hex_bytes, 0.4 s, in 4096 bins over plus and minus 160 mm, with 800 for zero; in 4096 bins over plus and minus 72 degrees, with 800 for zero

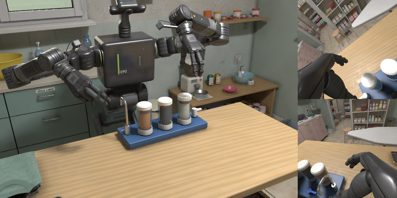R -182 371 925, 62 73 29, 42 0 -91, 70, tips 15 7 125, 24 92 126, 6 92 125, -10 40 65, -22 39 59. L 150 319 1047, 0 100 0, -41 0 91, 96, tips 15 12 123, 24 -105 124, 6 -106 125, -10 -40 66, -21 -39 60. Camera 576, -1 39 92, 100 3 0

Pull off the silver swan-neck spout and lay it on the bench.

69B8519AF80398A7FF5548008637F97FE7C77F98057B17FA8018027FC7FA80080F8DB7CE95C800800800000800800800800800800800800800800800800800800800
